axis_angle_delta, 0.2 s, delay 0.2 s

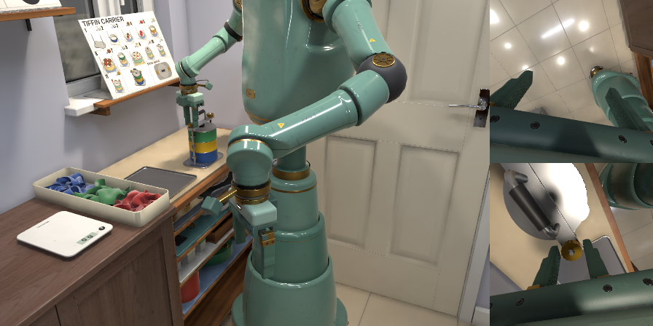R 214 -398 976, 0 0 -100, -38 93 0, 35. L 383 524 1009, 0 0 -100, 0 -100 0, 110. Base. Camera 660 1142 1489, -36 -84 -40, -91 41 -3

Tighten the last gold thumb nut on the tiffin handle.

right position: 0.0 0.0 0.0; rotation: -0.04 0.00 1.00 2.8; gripper: 2.2
left position: 0.0 0.0 0.0; rotation: -0.61 -0.63 0.49 0.1
base: 0.0 0.0 0.0
